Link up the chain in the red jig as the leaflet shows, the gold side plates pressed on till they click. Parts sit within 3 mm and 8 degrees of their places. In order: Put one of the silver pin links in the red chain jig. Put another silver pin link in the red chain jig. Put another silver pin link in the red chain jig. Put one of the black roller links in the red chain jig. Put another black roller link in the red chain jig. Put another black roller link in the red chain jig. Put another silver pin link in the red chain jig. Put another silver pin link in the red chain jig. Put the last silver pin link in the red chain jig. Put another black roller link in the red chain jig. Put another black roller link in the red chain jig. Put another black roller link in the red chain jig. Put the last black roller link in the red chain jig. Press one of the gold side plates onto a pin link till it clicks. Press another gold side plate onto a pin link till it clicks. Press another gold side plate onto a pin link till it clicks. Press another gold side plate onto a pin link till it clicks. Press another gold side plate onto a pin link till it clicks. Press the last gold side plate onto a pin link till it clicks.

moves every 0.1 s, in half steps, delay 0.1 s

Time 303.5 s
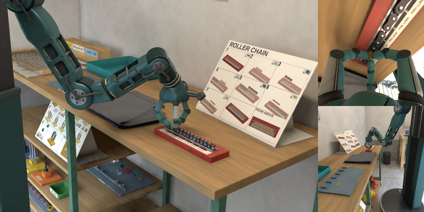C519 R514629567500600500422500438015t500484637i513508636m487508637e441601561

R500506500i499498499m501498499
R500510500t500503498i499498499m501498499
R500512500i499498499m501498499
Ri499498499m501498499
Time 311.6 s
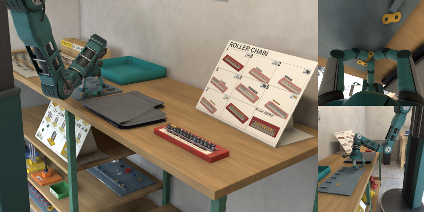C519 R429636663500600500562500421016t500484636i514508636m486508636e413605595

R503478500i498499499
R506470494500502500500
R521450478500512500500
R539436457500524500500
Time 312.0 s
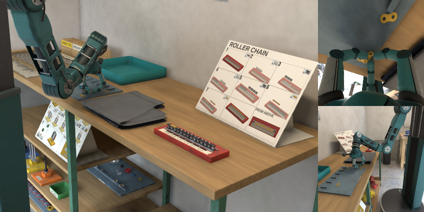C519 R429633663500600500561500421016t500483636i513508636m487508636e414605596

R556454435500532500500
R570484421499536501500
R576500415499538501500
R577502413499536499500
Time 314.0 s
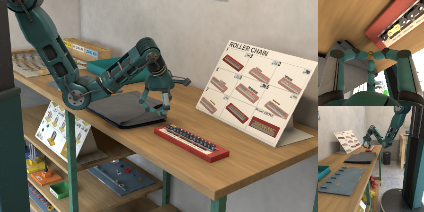C519 R504624579499600500441500419016t500484637i513508636m486508636e439602565

R568510426499534499500i499498499m500498500
R555508439499528499500i499498499m500498500
R536506460499518499500i499498500m500498500
R521506478500510497500i499498500m500498500
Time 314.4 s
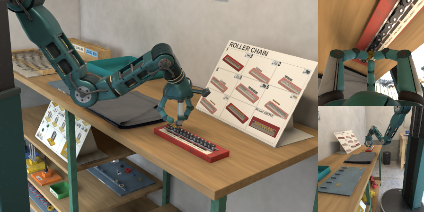C519 R518626563499600500423499436016t500484637i513508636m487508636e446597559

R510504490t500503498i499498499m500498499
R503502497499502499500i499498499m500498499
Ri499498499m500498499
Ri499498499m500498500
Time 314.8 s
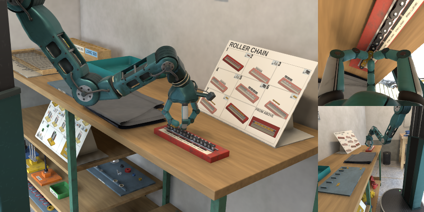C519 R521627560500600500420500440015t500484637i513508637m487508636e448596558

Ri499498499m500498500
Ri499498499m500498500
Ri499498499m500498499
Ri499498499m500498499
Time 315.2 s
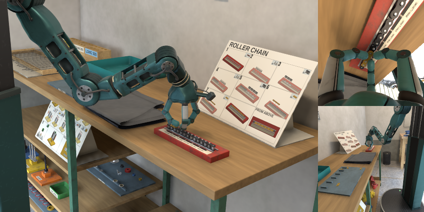C519 R521627560500600500420500440015t500484637i513508637m487508637e448596558

Ri499498499m500498499
Ri499498499m500498499
R499500501i499498499m500498500
R493506502500496500500i499498499m500498500
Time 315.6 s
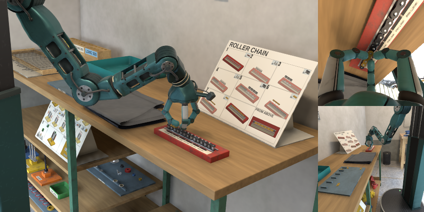C519 R521627560500600500420500440015t500484637i513508637m486508636e448596558

R487510505500492500500i499498499m500498500
R489510503i499498499m500498499
R496508502i499498499m500498499
R500506500i499498499m500498499
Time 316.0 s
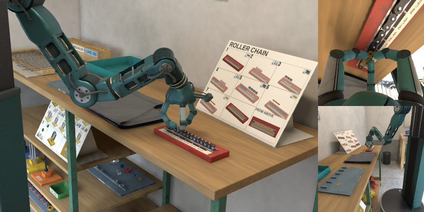C519 R519628560500600500422500437015t500484637i513508637m487508637e446598558

Ri499498499m500498499
R500502500i499498499m500498499
R500504500i499498499m500498500
Ri499498499m500498500
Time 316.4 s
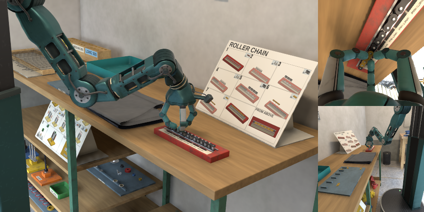C519 R519629560500600500422500437016t500484637i513508637m486508636e446598558

Ri499498499m500498500
Ri499498499m500498499
Ri499498499m500498499
Ri499498499m500498499
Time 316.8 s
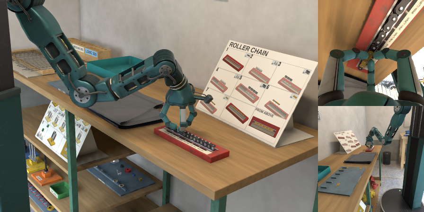C519 R519629560500600500422500437016t500484637i513508637m486508636e446598558

Ri499498499m500498500
Ri499498499m500498500
Ri499498499m500498500
Ri499498499m500498499
R500504500i499498499m500498499
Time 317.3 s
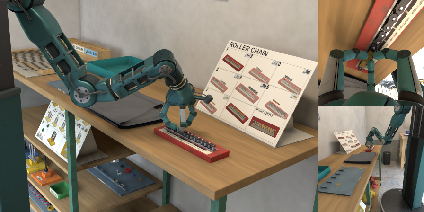C519 R519629560500600500422500437016t500484637i513508637m486508636e446598558

R500506500i499498499m500498499
R500510500i499498499m500498500
R500512500i499498499m500498500
Ri499498499m500498500
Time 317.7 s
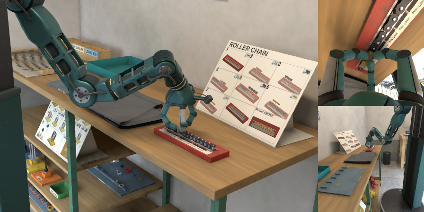C519 R519630560500600500422500437016t500484636i514508636m486508636e445598558

Ri499498499m500498499
R500504500i500498500m501498499
R499502499i500499500m501498499
R499500499t500501500i500499500m501498499
Ri500499500m501498499
Ri500499500m501498499
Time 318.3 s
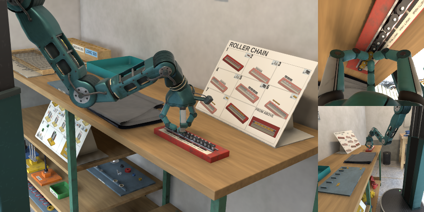C519 R519630560500600500422500437015t500484635i513507636m486508636e445598558

Ri500499500m501498499
Ri500499500m501498499
Ri500499500m501499499
Rt500501500m500499500
Rt500499500i501500500m499500500
Rt500498500i502501500m498501500
Rt500497500i503502500m497502500
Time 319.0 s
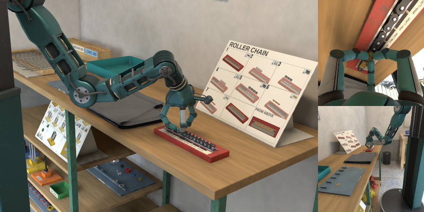C519 R519630560500600500422500437015t500484635i513507636m486508637e445598558

Rt500496500i504502500m497502500
Rt500493501i507504501m496503500
Rt500493502
R501500501t500493502
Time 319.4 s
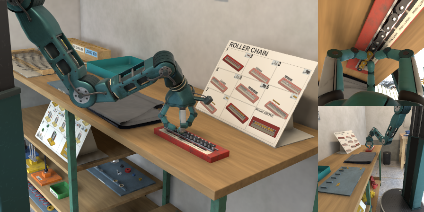C519 R519630560500600500422500437025t500479635i517510636m482510636e445598558

Rt500498501
R500496500t500501500
R500486500
R500474500
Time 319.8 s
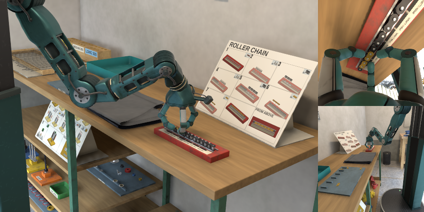C519 R519630560500600500422500437030t500476637i520512636m481511637e445598558

R500464500
R500466500
R500480500
hold
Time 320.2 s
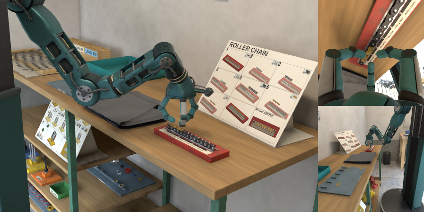C519 R519623560500600500422500437030t500477636i520512636m480511637e447597558

hold
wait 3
R500502500e496494502
Re492486500
Re489480500
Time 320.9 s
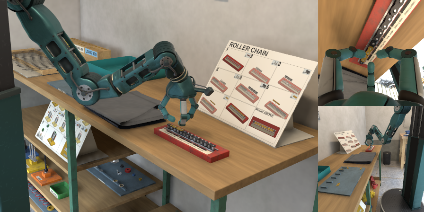C519 R519623560500600500422500437030t500477636i520512636m480511637e448596558

Re487476502
Re487474502
R500500500e490476502
R499500501e493484502
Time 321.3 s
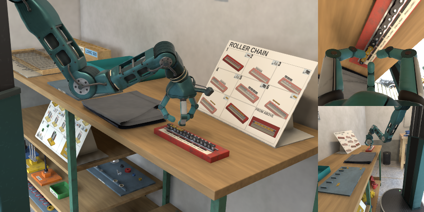C519 R519623560500600500422500437030t500477636i520512636m480511637e445591558

Re496490502
hold
hold
hold
